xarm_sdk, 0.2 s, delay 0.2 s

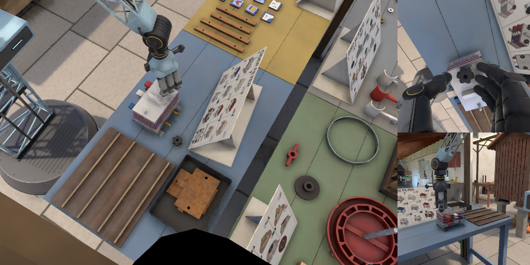R 693 316 154, 0 -1 -100, 87 -49 0, 52, tips 0 -39 176, 30 36 178, 0 36 178, -30 36 178. Base. Camera 1105 -264 1222, -16 38 -91, 89 45 3
arm.set_servo_cartesian([692.8, 316.4, 154.4, 179.7, 0.2, 60.7])
arm.set_gripper_position(292)
arm.move_thumb(0.0, -39.3, 175.8)
arm.move_index(30.3, 36.0, 178.1)
arm.move_middle(0.0, 36.4, 178.3)
arm.move_ring(-30.3, 36.2, 178.0)
base.move(0.0, 0.0, 0.0)

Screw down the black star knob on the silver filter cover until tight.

arm.set_servo_cartesian([692.8, 314.5, 154.5, 180.1, 0.2, 109.2])
arm.set_gripper_position(291)
arm.move_thumb(0.0, -39.5, 175.7)
arm.move_index(30.3, 35.5, 178.0)
arm.move_middle(0.0, 36.2, 178.4)
arm.move_ring(-30.3, 35.9, 178.2)
base.move(0.0, 0.1, 0.0)
